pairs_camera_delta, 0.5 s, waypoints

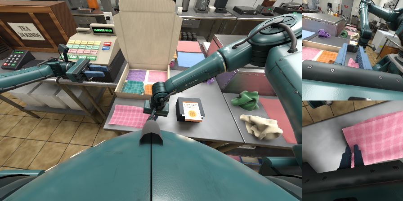R 13 94 538, -10 60 79, -99 -16 -1, 8. L -207 -124 430, 100 8 -6, -10 78 -61, 28. Base. Head 0 52. Camera 497, 0 -62 -79

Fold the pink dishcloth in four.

R: position x=+10 y=-2 z=-2 rotation rx=+0.0 ry=+1.3 rz=-1.0 grip=+14 | L: position x=+0 y=+0 z=+0 | base forward=+0 left=+0 turn_left=+0.0 | head pan=-0.2 tilt=-0.1
